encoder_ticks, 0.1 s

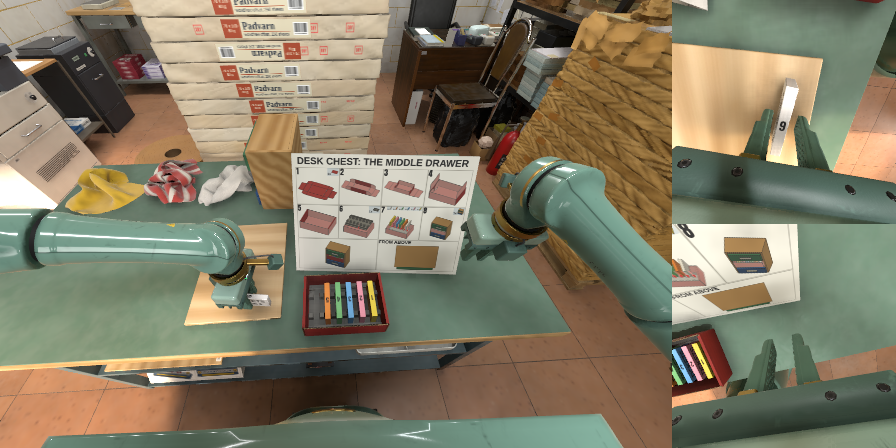R joints 29 49 -23 128 110 -141 101, 394 -290 165, 17 1 -98, -2 -100 -1, 20. L joints 84 44 -112 116 90 -80 6, 369 189 47, 0 0 -100, -100 9 0, 27. Torso joints 377. Base. Head -2 50. Camera 130 -2 589, 64 -2 -77, -3 -100 0
2378,2610,1788,3504,3298,448,3196,20,3000,2548,770,3367,3076,1143,2113,27,377,0,0,2048,2027,2618

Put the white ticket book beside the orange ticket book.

2377,2610,1788,3504,3298,448,3196,20,3001,2549,770,3369,3077,1142,2114,0,377,0,0,2048,2028,2618
